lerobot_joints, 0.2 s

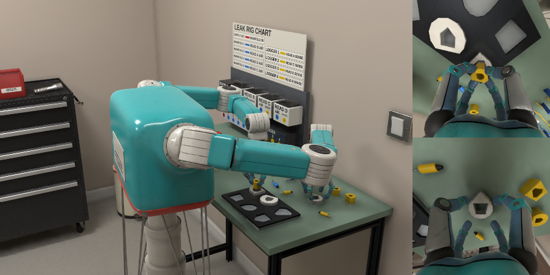R joints 73 35 -68 81 79 -88 117, 512 -135 34, 0 0 -100, 52 -85 0, 57, tips 0 -36 123, 36 0 123, 0 35 123, -36 0 123. L joints 82 20 -75 103 -99 89 -76, 343 -14 59, 0 0 -100, -99 -10 0, 19, tips 0 16 122, 20 0 123, 0 -16 123, -18 0 123. Torso joints 455. Base. Camera -304 -1295 752, 32 88 -35, 94 -35 -2
{"right_j1.pos": 73.1, "right_j2.pos": 34.9, "right_j3.pos": -68.1, "right_j4.pos": 80.9, "right_j5.pos": 79.1, "right_j6.pos": -87.7, "right_j7.pos": 117.2, "right_grip.pos": 46, "right_thumb_x.pos": 0.0, "right_thumb_y.pos": -35.7, "right_thumb_z.pos": 123.1, "right_index_x.pos": 35.6, "right_index_y.pos": 0.0, "right_index_z.pos": 122.9, "right_middle_x.pos": 0.0, "right_middle_y.pos": 35.2, "right_middle_z.pos": 122.8, "right_ring_x.pos": -35.8, "right_ring_y.pos": 0.0, "right_ring_z.pos": 122.9, "left_j1.pos": 81.6, "left_j2.pos": 19.7, "left_j3.pos": -75.0, "left_j4.pos": 102.7, "left_j5.pos": -98.8, "left_j6.pos": 89.2, "left_j7.pos": -76.1, "left_grip.pos": 15, "left_thumb_x.pos": 0.0, "left_thumb_y.pos": 16.2, "left_thumb_z.pos": 122.3, "left_index_x.pos": 20.2, "left_index_y.pos": 0.0, "left_index_z.pos": 123.4, "left_middle_x.pos": 0.0, "left_middle_y.pos": -16.5, "left_middle_z.pos": 122.5, "left_ring_x.pos": -17.5, "left_ring_y.pos": 0.0, "left_ring_z.pos": 122.7, "t1.pos": 454.5, "forward.pos": 0.0, "left.pos": 0.0, "turn_left.pos": 0.0}

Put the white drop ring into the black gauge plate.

{"right_j1.pos": 72.8, "right_j2.pos": 34.7, "right_j3.pos": -68.3, "right_j4.pos": 80.7, "right_j5.pos": 78.9, "right_j6.pos": -87.4, "right_j7.pos": 117.1, "right_grip.pos": 46, "right_thumb_x.pos": 0.0, "right_thumb_y.pos": -36.2, "right_thumb_z.pos": 123.0, "right_index_x.pos": 35.0, "right_index_y.pos": 0.0, "right_index_z.pos": 122.8, "right_middle_x.pos": 0.0, "right_middle_y.pos": 35.8, "right_middle_z.pos": 122.7, "right_ring_x.pos": -36.4, "right_ring_y.pos": 0.0, "right_ring_z.pos": 122.9, "left_j1.pos": 81.4, "left_j2.pos": 19.6, "left_j3.pos": -75.2, "left_j4.pos": 102.6, "left_j5.pos": -99.0, "left_j6.pos": 89.0, "left_j7.pos": -76.1, "left_grip.pos": 4, "left_thumb_x.pos": 0.0, "left_thumb_y.pos": 2.3, "left_thumb_z.pos": 114.5, "left_index_x.pos": -4.7, "left_index_y.pos": 1.0, "left_index_z.pos": 109.4, "left_middle_x.pos": 3.0, "left_middle_y.pos": 2.5, "left_middle_z.pos": 111.6, "left_ring_x.pos": 2.5, "left_ring_y.pos": 1.0, "left_ring_z.pos": 111.7, "t1.pos": 454.5, "forward.pos": 0.0, "left.pos": 0.0, "turn_left.pos": 0.0}
